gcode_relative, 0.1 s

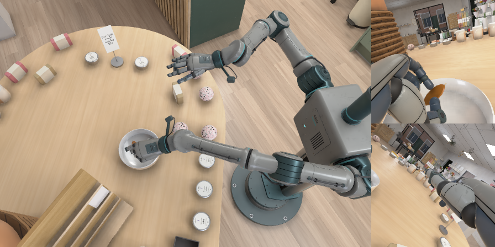R 584 -274 177, 49 -5 -87, 86 -8 50, 0, tips 65 96 80, 23 118 112, 4 93 116, -14 119 113, -35 108 94. L 811 -70 64, 46 -34 -82, -88 -30 -37, 1, tips 17 -32 104, 18 -63 106, 7 -33 73, -8 -29 67, -17 -31 59. Camera 680 315 1037, -7 -42 -90, -99 16 0

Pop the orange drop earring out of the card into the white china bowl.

T2 G91 G1 X-0.1 Y-0.6 Z-8.8 A0.0 B0.0 C0.0 S0.1
